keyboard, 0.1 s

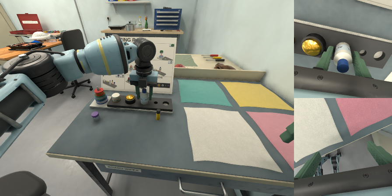R 404 241 133, 0 100 0, 94 0 -34, 110. L -12 309 409, 0 100 0, 99 0 -12, 46. Base. Head 20 38. Camera 1166, 0 61 79, 100 0 0

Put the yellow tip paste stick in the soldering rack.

L> r7
